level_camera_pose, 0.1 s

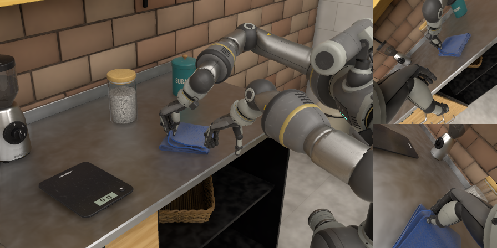R -49 643 1231, 0 100 0, -98 0 20, 0, tips 13 28 106, 19 42 105, 3 41 106, -11 39 103, -23 40 92. L 105 556 981, 0 100 0, 76 0 -65, 57, tips 13 -4 104, 18 -74 105, 4 -74 105, -10 -75 102, -23 -76 91. Camera 1093, 0 45 89, 100 -1 0
R488661558500600500402500520000t500500500i500500500m500500500r500500500l500500500 L526639495500600500576500435057t500500500i500500500m500500500r500500500l500500500

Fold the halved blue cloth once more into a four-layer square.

R487663556500600500402500520000t505540478i496479489m501489494 Ll500501501
